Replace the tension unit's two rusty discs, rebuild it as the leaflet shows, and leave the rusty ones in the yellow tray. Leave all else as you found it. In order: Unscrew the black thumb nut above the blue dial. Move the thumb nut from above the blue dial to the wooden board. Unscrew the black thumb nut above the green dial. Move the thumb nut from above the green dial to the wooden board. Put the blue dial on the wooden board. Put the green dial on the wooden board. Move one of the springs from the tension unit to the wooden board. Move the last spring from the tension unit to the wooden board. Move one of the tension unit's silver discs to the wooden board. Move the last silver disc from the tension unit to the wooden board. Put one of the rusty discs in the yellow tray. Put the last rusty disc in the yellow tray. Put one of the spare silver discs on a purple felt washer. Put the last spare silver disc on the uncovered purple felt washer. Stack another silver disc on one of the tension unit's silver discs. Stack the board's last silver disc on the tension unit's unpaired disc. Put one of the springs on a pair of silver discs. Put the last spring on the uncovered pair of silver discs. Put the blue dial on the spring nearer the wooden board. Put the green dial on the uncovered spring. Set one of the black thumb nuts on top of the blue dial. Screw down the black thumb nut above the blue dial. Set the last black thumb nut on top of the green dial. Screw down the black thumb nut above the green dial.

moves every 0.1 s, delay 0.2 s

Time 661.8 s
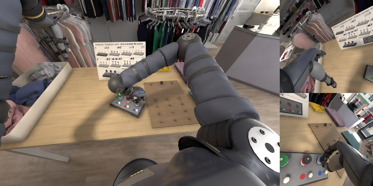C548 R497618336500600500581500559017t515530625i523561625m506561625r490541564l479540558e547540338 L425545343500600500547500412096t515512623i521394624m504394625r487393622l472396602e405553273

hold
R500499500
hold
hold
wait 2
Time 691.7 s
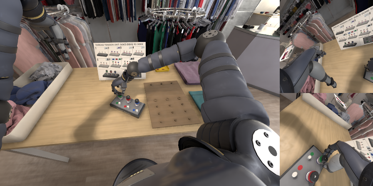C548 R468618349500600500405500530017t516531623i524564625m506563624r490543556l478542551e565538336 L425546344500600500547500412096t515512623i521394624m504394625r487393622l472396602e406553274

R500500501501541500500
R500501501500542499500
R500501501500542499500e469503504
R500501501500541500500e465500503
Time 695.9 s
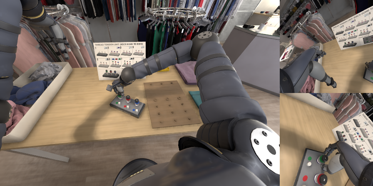C548 R468618349501600500423501564033t515523624i523571625m506571625r490540566l479539559e560539337 L425545343500600500547500412096t515512623i521394624m504394625r487393622l472396602e405553274

R500500501500472500500e504500499
R500500501500474501500e508516502
R500499502500475501500e509525504
R501500501500474500500
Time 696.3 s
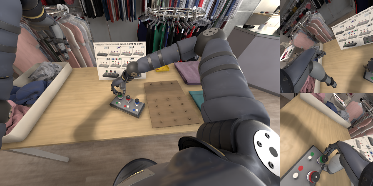C548 R468618349501600500403501524033t515523624i523571625m506571625r490540566l479539559e564536336 L425545343500600500547500412096t515512623i521394624m504394625r487393622l472396602e406553274

R500500500500469500500
R499500499500465500500
R499500499500462500500
R500500500500457500500e472518505
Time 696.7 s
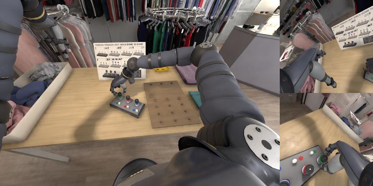C548 R468618349500600500402500481033t515523624i523571625m506571625r490540566l479539559e566548338 L425546343500600500547500412096t515512623i521394624m504394625r487393622l472396602e405554274

R500501500500452500500e462513504
R500500500500449500500e454509503
R500499500500449500500e450506499
R499499500501449500500e448503496
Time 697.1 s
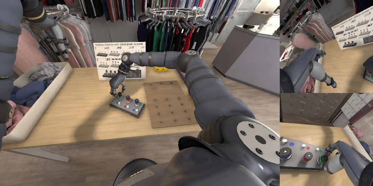C548 R468618349500600500435500424033t515523624i523571625m506571625r490540566l479539559e554556339 L425546343500600500547500412096t515512623i521394624m504394625r487393622l472396602e405553274

R499500500501449499500e447501492
R500500500501449499500e449499490 Le500501500
R500500501501450499500e456496488
R500500501502453499500e466494489
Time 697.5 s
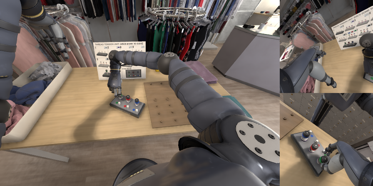C548 R468617349499600499507499400033t515523624i523571625m506571625r490540566l479539559e533558338 L425545343500600500547500412096t515512623i521394624m504394625r487393622l472396602e406553274

R501500501502458499500e475493492
R501499501502467499500
R500499501501477499500
R500500500501488499500
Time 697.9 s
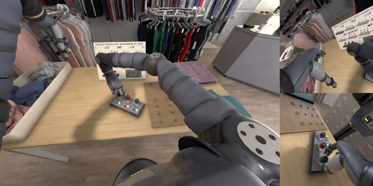C548 R468617349499600499568500427033t515523624i523571625m506571625r490540566l479539559e518556334 L425545343500600500547500412096t515512623i521394624m504394625r487393622l472396602e406554274

hold
hold
Rt500504500i500496500m500496500
Rt500503500i500499500m500498500
Rt501509499i500496500m500496499r500500498l500501498
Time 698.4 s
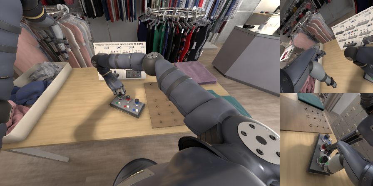C548 R468617349500600500579500438033t515523624i523571625m506571625r490540566l479539559e516555333 L425546343500600500547500412096t515512623i521394624m504394625r487393622l472396602e406553274

Rt500501500i500499500m500499500r500501500l499500500
Rt500506499i500496499m500496499r500500499l500500499
Rt501511497i499494498m500494498r500500497l500500497
Rt501509498i499496499m500496499r500500497l501501497
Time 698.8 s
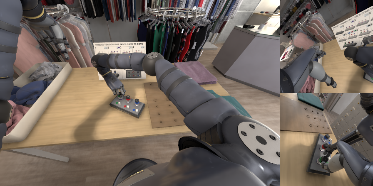C548 R468617349500600500578500438025t515528624i523567625m506567625r490540565l479539558e516555333 L425546343500600500547500412096t515512623i521394624m504394625r487393622l472396602e406553274

Rt501511497i500497500m500496499r500500497l501501497
Rt501512497i500497500r500500497l501501498
R501500499t501514496i500495499m499494498l500500498
R501501499t501515496i499495499m499493498r500500497l500500498
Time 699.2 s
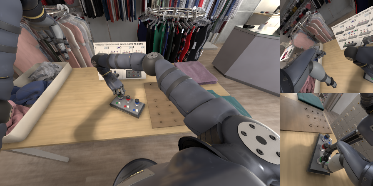C548 R468617349500600500578500438019t515530623i523564624m506564624r490540562l479540556e516555333 L425546343500600500547500412096t515512623i521394624m504394625r487393622l472396602e406553274

Ri499495499l500500498
Rr500501497l500501498
hold
Rl500501499
